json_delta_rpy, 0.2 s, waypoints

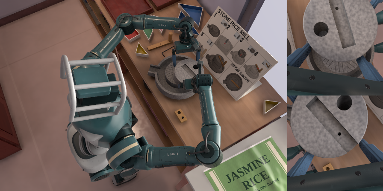R 482 -45 936, 13 39 -91, 93 -36 -2, 110. L 526 76 940, -15 -40 -91, -94 35 1, 110. Base. Camera 42 -441 2027, 17 39 -91, 87 -48 -4

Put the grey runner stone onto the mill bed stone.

{"right": {"position": {"x": -6.8, "y": 49.5, "z": 20.0}, "rotation": {"roll": 3.1, "pitch": -1.8, "yaw": -6.3}}, "left": {"position": {"x": -7.8, "y": 27.2, "z": 10.0}, "rotation": {"roll": -2.7, "pitch": 0.8, "yaw": -6.3}}, "base": {"forward": 0.6, "left": 0.3, "turn_left": 0.0}}
